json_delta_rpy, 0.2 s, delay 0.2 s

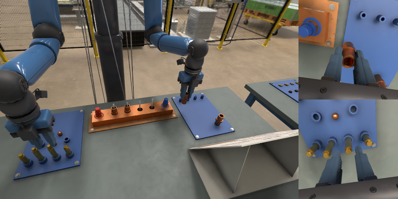R 570 -247 104, 0 0 -100, -1 100 0, 28. L 431 314 104, 0 1 -100, -1 100 1, 24. Base. Camera 912 -15 539, -72 22 -65, 25 97 5

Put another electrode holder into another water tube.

{"left": {"position": {"x": 3.7, "y": -43.6, "z": 12.4}, "grip": 0.13}}
